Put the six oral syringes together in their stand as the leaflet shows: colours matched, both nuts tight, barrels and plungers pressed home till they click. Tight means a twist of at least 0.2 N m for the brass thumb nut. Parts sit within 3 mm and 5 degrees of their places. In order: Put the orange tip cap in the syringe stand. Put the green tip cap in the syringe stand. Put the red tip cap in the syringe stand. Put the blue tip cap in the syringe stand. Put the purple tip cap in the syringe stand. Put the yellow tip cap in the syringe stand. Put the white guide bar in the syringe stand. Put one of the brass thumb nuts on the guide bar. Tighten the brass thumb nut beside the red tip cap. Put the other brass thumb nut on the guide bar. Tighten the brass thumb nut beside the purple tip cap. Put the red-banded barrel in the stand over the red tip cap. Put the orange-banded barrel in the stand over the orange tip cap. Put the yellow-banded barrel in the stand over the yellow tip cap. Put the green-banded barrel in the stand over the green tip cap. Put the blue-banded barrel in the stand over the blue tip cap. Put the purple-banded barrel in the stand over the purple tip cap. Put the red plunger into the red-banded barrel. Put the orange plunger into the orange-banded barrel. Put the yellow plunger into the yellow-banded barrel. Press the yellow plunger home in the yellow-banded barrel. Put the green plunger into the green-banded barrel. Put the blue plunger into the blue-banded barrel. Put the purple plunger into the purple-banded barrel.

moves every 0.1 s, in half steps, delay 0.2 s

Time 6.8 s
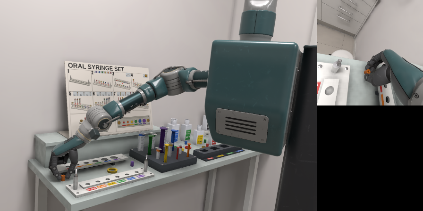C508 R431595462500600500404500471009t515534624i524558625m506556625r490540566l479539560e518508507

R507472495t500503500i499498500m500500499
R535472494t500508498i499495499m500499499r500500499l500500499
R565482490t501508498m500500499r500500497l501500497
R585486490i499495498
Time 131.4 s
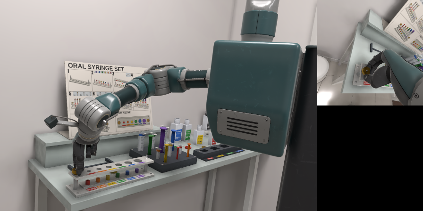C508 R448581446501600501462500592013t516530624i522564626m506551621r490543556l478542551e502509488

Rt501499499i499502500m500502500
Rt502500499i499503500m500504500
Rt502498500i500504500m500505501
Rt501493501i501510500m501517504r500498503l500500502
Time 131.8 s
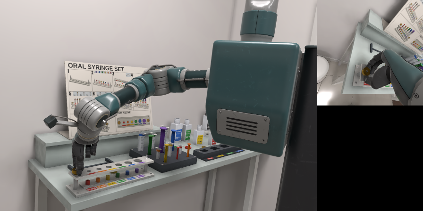C508 R448581446501600500462500592016t516527624i521564626m505552620r490543556l478542551e502509488

Rt500489501i502515500m501525505r500498506l501498505
Rt499493500i503510499m501525503r500499504l500499503
Rt499498500i502502500m500509502r500501505l501498505
Rt499501500i501497500m500499501r500500505
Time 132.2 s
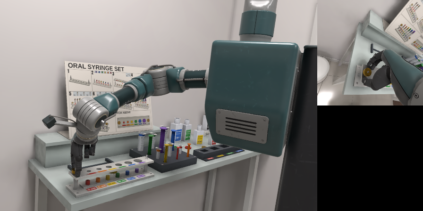C508 R447581446500600500462500592046t516518624i523578625m506579625r490541561l478541555e502509488

hold
Rl500500502
hold
Rr500500501
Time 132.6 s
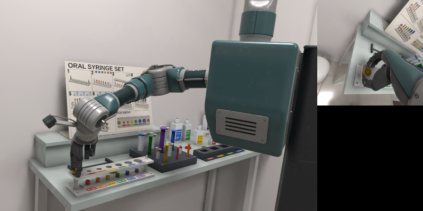C508 R447581446500600500462500592042t515519624i524575625m506575626r490541566l479539559e502509488

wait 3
R508486507499502502500
R520474518499504502500t500503500i500497500m500497500
R545470538500506500500t500504499i500498500m500497499
R570474556500506500500t501514497i499493499m500493498r500500498l500500498
R583480568500506500500t500502500i500499500m500498500r500499500l501500500
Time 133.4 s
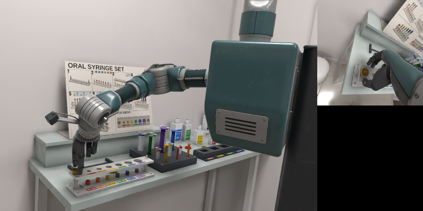C508 R451577450500600500464500593037t515521624i524573625m506573625r490541566l479539559e505506493

R588484573500506500500t500509499i500495499m500495499r500500498l500500499
R588486573501506498500t499494502i501502501m500502501r500500501l500500501
R586488572501506498500t499495501
R586490572501506498500
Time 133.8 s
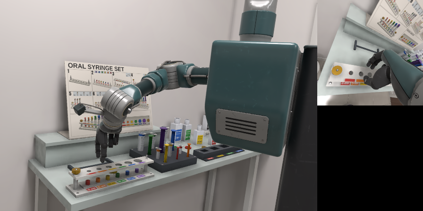C508 R469573466499600500468500595026t516528624i524569625m506568624r490540565l479539559e520503509

R586490572500506500500
R586488572500506500500
R585488574501506498500
R584488576501506498500
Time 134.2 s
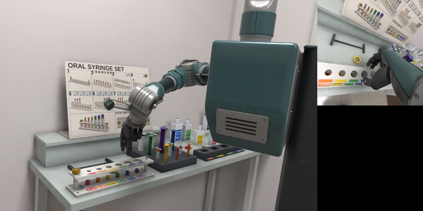C508 R485571480499600499471500596034t515522624i524572626m506571625r490540566l478539559e541499522

R583488577501506498500
R580488578502506501500
R579490580502506501500
R578490582501506498500
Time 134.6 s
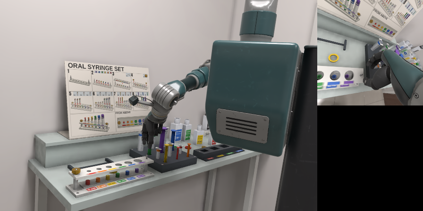C508 R505568499499600500476500597034t515522624i524572626m506571625r490540566l478539559e569497529

R577488581501508498500
R574486582502506501500
R572488585502506501500
R573488588502506501500
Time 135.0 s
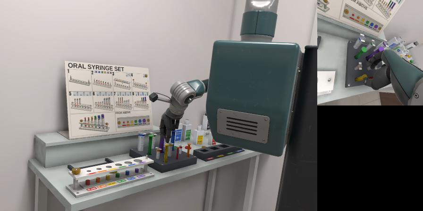C508 R519566515500600499480500598034t515522624i524572626m506571625r490540566l478539559e600498526

R572488589500506500500
R570488589500506500500
R567488589503506499500e572516448
R566488591503506499500e560520453
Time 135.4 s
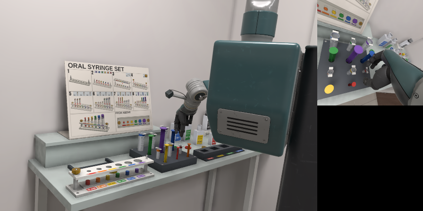C508 R536564536499600499485501599034t515522624i524572626m506571625r490540566l478539559e623500514

R566488591502508501500e547516460
R566488591502508501500e533512468
R564488592502506501500e524506477
R564492592502506501500e512504486
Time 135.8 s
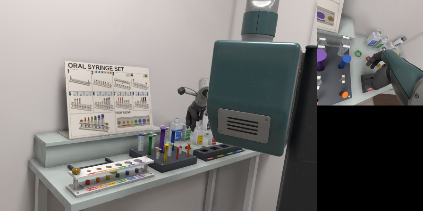C508 R550562556499600499490500599034t515522624i524572626m506571625r490540566l478539559e633504506

R565502593501506498500e506502494
R563520589503506499500
R556540581502506501500
R546566566
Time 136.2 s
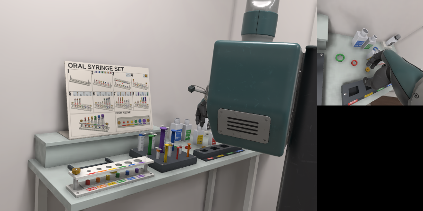C508 R562562574499600499493501600034t515522624i524572626m506571625r490540566l478539559e634504504

R534586550503504499500e477496522
R520592529e473498524
R508586514e470498525
R503564504500500500500e474492522
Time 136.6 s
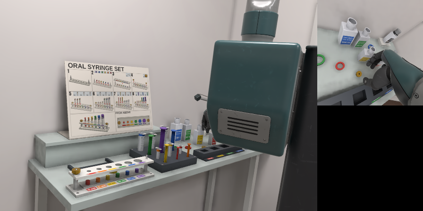C508 R571577588499600500496500600034t515522624i524572626m506571625r490540566l478539559e630503508

R499538497e479492518
R500516496
hold
R500498496
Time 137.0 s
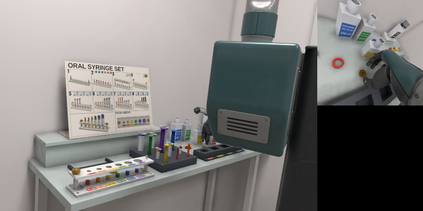C508 R572589589499600500496500600034t515522624i524572626m506571625r490540566l478539559e626502512

hold
hold
hold
R496512498
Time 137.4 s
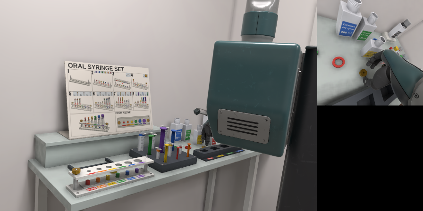C508 R572589589499600500497500600034t515522624i524572626m506571625r490540566l478539559e626502512

R496526500t500504500i500495500m500497500
R496532500501500498500t500506500i500493500m500495500
R496526498t500506500i500493500m500495500e476494519
R497514496t500505500i500493500m500495500e483494514
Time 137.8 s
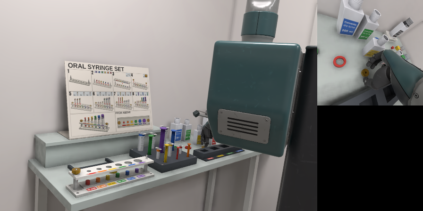C508 R571594590500600500497500600026t515527625i524566626m506568625r490540566l478539559e623502514

Rt500499500i500493500m500495500e492496507
Ri499498499m500495500
Rm500495500
Rm500494500
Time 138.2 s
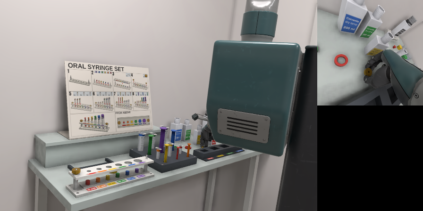C508 R571596589500600500497500600022t514526625i524562626m506562626r490540566l478539559e622501515

R501496498t501507499i500495499m500499499
R501480498t501513497i499492499m500497498r500500497l501500497
R498458495t501510498i500495499m500499498
R492438477500494500500t501509498i499494499m500497498r500500497
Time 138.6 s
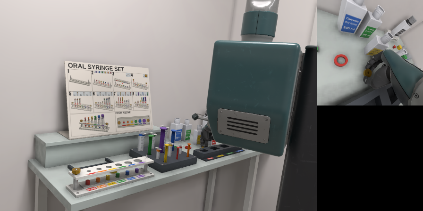C508 R571593590500600500497500600019t515527624i524561626m506561626r490540564l479539558e622501515

R484428459500486500500t501510498i499493498m500496498r500500497l500500498
R471434436500476500500t501511497l500500498
R459450416500468500500t501513496i498493497m500495498r500500497l500501498
R454462404500464500500t501514496i498492497r500500497l501501498
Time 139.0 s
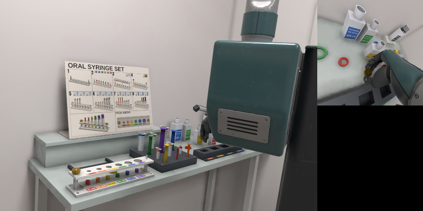C508 R567581582500600500487500599019t515527624i524560626m507561625r490540561l479539555e631500508

R453466403500462500500t502515496i498491497m499494498l500501498
R453470403500462500500r500501497l500501498e524498472
R453472403500462500500l500501498e521500478
R449474406499462502500e516498484
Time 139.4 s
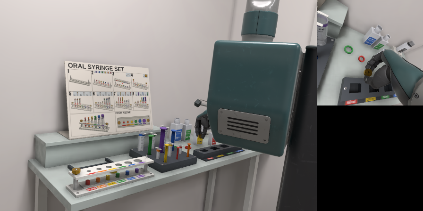C508 R556573560500600501458499591018t514528624i524560626m506561625r490541557l479541552e638499501

R448474408497464501500r499501499l500501499e509496491
R444474410498464499500e503498499
R442472414500462500500
R440472417500462500500r500502499
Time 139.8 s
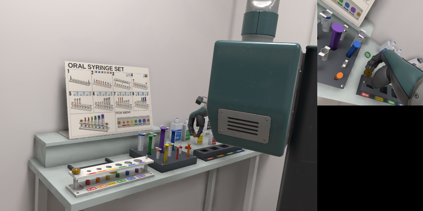C508 R547568543500600501438500578018t514528624i524560626m506561625r490542556l478542551e640498499

R439474419500462500500
R436474422500462500500
R433472422500462500500e470504534
R431472426498464499500e458508539
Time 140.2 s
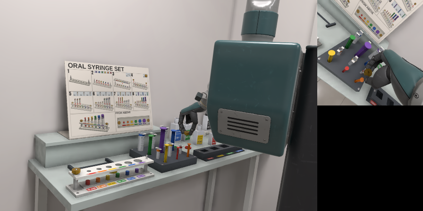C508 R534562526500600501418499558018t514528624i524560626m506561625r490543556l478542551e636497504

R429472429498464499500e450508546
R426474432499464502500
R426478432499462502500
R426488432500462500500
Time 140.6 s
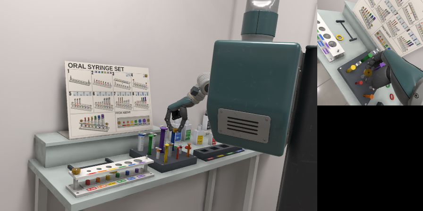C508 R518556510500600501405500531018t514528624i524560626m506561625r490543556l478542551e624499513

R426502435500464500500
R431530439500466500500
R441554445500470500500
R460572460499480502500
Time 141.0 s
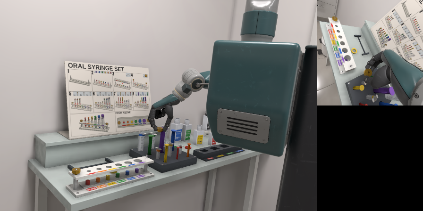C508 R502559496501600500400501505018t514528624i524560626m506561625r490543556l478542551e606499523

R478576477499488502500
R494560490
R498536495
R502516496
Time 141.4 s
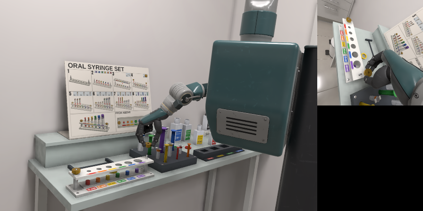C508 R498573492500600500400500497018t514528624i524560626m506561625r490543556l478542551e596503527

hold
R501500498i498490497
hold
hold
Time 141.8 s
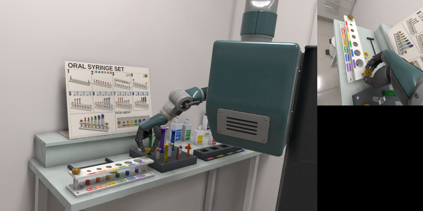C508 R498574492500600500400500497018t514528624i524560626m506561625r490543556l478542551e595504527

hold
R500500496497500501500
R500502496492500502500
R501504498486500504500
R501506498486500504500
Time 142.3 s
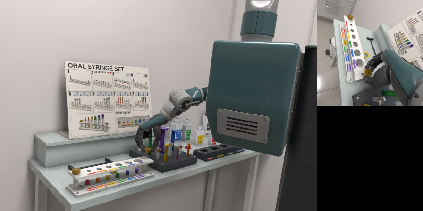C508 R498575492499600497400499497018t514528624i524560626m506561625r490543556l478542551e596504526

R501508498491500504500
R500510496
R500512496
R500512496
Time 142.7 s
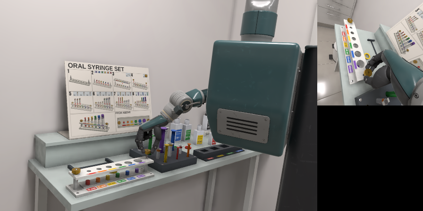C508 R498577492497599490400496497018t514528624i524560626m506561625r490543556l478542551e597504526

R501510498
R502510496t501514496i498489496m501495498
R502508496
hold
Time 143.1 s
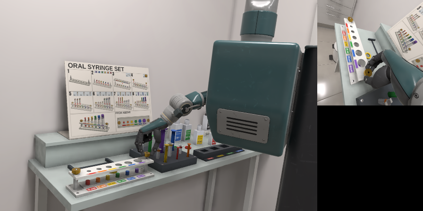C508 R498579492497599490400496497018t514528624i523560626m506561625r490543556l478542551e597505526

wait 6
Rt501507499i499495498m500497499
Rt500499500i500499500m500499500
Ri500501500m500501500
R502500496t500499500i500501500m500502500
Rt500498500i500502500m500502500
Rt500497500i499502500m500503500
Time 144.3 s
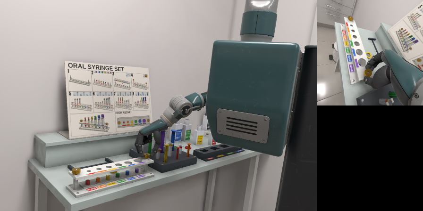C508 R498580492497599490400496497022t514526624i524563626m507563626r490543556l478542551e597505526

Rt500492500i500512499m500511499r500498504l501498502
Rt501489500i500515499m500514499l500499503
Rt501493500i500511500m500510500r500498507l501498506
Rt501498500i500504500m499504500r500500504l500499504
Rr500500504
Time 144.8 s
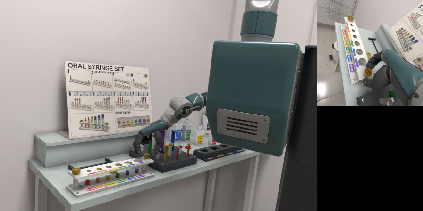C508 R498580492497599490400496497044t514517624i524576625m507575625r490541559l478541553e597505526

Rl500500502
R511500497506498497500r500500502
R527500497517498493500l500500502
R530500503519500494500r500499501
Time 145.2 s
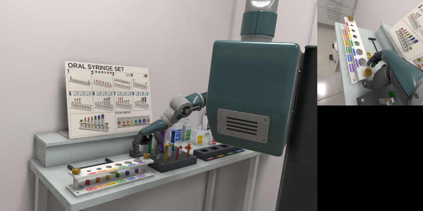C508 R498580492497599490400497497046t515516624i524577625m506577625r490541564l478540558e597505526

R517498514r500499501
R510500524l501499501
R512502527i499495500
R519502520i499493499
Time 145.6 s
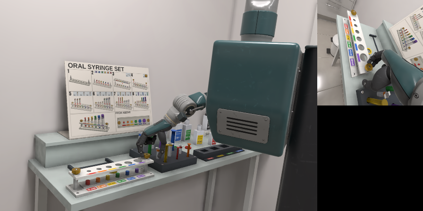C508 R503580495500600500400500496049t515516624i525583626m506577625r490540566l478539559e600504525

R527500508i499491499
R529500493i499490499
R525500479i500491499
R516500470500498500500i500494500
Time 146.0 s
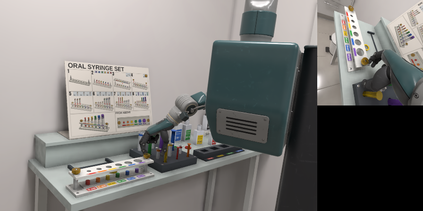C508 R506580498500600500400500497047t515516624i523580625m506577625r490540566l479539560e606503523

R509500464i501498500
R502502462i502502501
R499502465i502504501
R495502463i501505501
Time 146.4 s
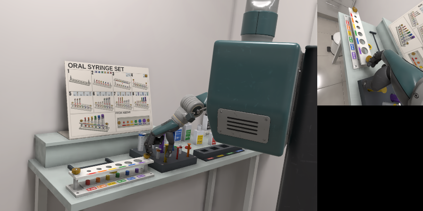C508 R510580493500600501400500497042t515516624i523571625m505575624r490540566l479539560e606503523

R488502459i500504500m502506502
R479504468i500503500m502511503e466504511
R471506482m503514504
R470506502i500501500m503516504
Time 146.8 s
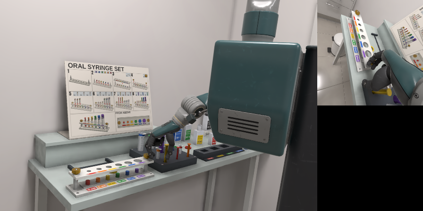C508 R508579487499600501400499497041t515517624i524576625m505568622r490540566l479539560e602505525

R474506518m502517504
R483502527m500510501
R492498527m499503500
R497496526m498495499
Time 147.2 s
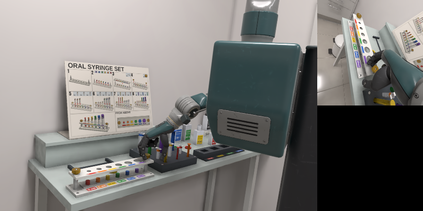C508 R503580488500600500400500496050t515517624i524577625m509584627r490540566l479539560e597505526

R500498525m498492499
R505500528m499493499
R512500527i498495500
R521500520
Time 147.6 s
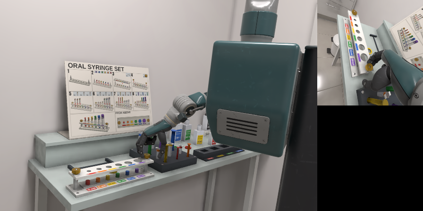C508 R503580495500600500400500496050t515516624i525582626m506579626r490540566l479539560e600504525

R527500508i498491500
R529500493i499491499
R525500479i500493499
R516500470i501496499
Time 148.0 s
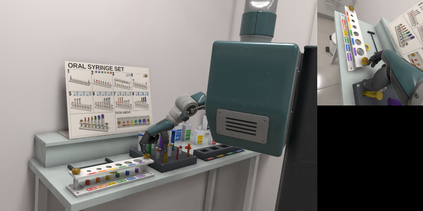C508 R507580498500600500400500496046t515516624i522577625m506578625r490540566l479539560e605503524

R509502464
R502502462i502502501
R500502463i502505501
R494502460i502506501
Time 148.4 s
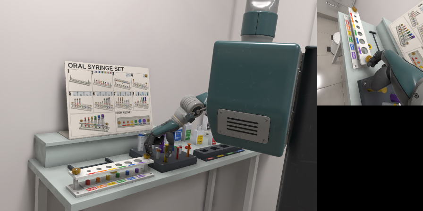C508 R510580494500600501400500497042t515516624i522570624m506576625r490540566l479539560e606503523

R488502459m502507501
R480504466i500502500m502511503
R471506482i499501500m502514504
R470506500m502516504
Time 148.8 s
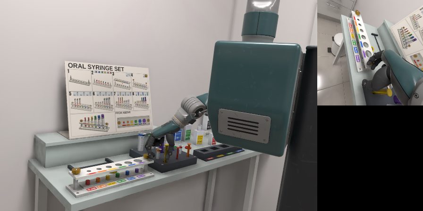C508 R508580487499600501400499497041t515517624i525577625m506568622r490540566l479539560e602504525

R474506518m501517504
R483502527m500511502
R492500527m499504500
R499498518m499496499
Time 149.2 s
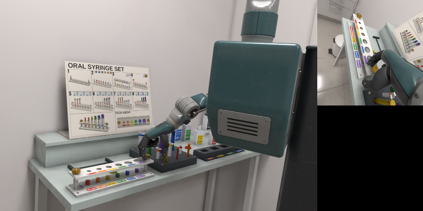C508 R503581488500600500400500496049t515517624i524577625m508584627r490540566l479539560e598505526

R501498507m499492499
Rm499492499
hold
Ri499497500m499495499
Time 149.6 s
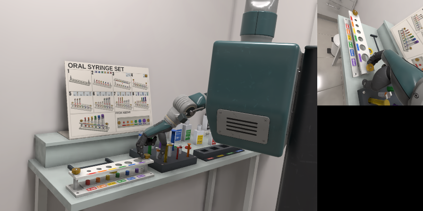C508 R503580492500600500400500496049t515516624i524579626m507581626r490540566l479539560e598505526

hold
Ri499496500m500495499
hold
R503500504i498495499
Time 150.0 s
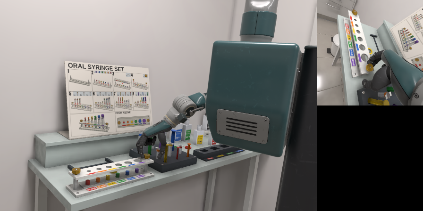C508 R502580492500600500400500496048t515516624i524579626m506579626r490540566l479539560e598505526

R503500515
R507500524m500495498
R512500527i498493499m500498499
R521500520i499491499m500502500
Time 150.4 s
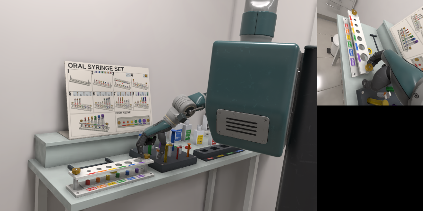C508 R502580495500600500400500496047t515516624i524582625m506575625r490540566l479539560e600504525

R527500508i500491499m500503501
R527498492i500493500
R522498480i501497500
R516500475i501501500
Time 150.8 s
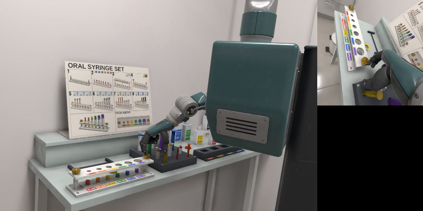C508 R507580498500600500400500496044t515516624i522572625m506577625r490540566l479539560e605503524

R508502468i502504501
R504502468i501506501
R500502466i502507501
R495502463i501507501
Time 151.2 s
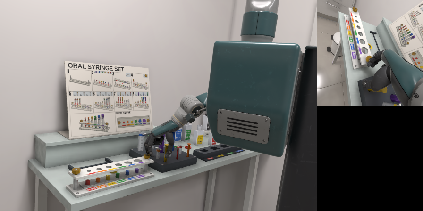C508 R510580494500600500400500497042t515517624i523571625m505575625r490540566l479539560e606503523

R487502461i501506501m502505502
R480504466i500502500m502510503
R472506480i500499500m502514504e466500513
R469506499m502516504e467500510
